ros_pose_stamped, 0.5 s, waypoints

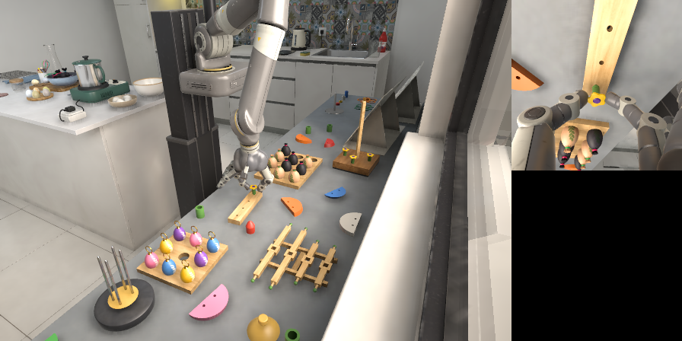R 331 -203 856, -10 24 -96, -97 -23 5, 24, tips 0 -25 176, 30 116 163, 0 22 178, -30 115 164. Base. Camera 840 -1044 1451, -45 76 -48, 87 49 -3
pose: {position: {x: 0.3305, y: -0.2035, z: 0.8560}, orientation: {x: -0.777, y: 0.616, z: 0.117, w: 0.063}}
gripper: {position: 0.0237}
thumb: {thumb_x: 0.0000, thumb_y: -0.0246, thumb_z: 0.1757}
index: {index_x: 0.0303, index_y: 0.1164, index_z: 0.1634}
middle: {middle_x: 0.0000, middle_y: 0.0223, middle_z: 0.1782}
ring: {ring_x: -0.0303, ring_y: 0.1152, ring_z: 0.1640}
base: {forward: 0.0000, left: 0.0000, turn_left: 0.000}

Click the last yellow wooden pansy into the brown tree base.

pose: {position: {x: 0.3296, y: -0.2034, z: 0.8695}, orientation: {x: -0.777, y: 0.616, z: 0.117, w: 0.063}}
gripper: {position: 0.0084}
thumb: {thumb_x: 0.0000, thumb_y: -0.0237, thumb_z: 0.1759}
index: {index_x: 0.0303, index_y: 0.1160, index_z: 0.1637}
middle: {middle_x: 0.0000, middle_y: 0.0198, middle_z: 0.1774}
base: {forward: -0.0001, left: 0.0000, turn_left: 0.000}
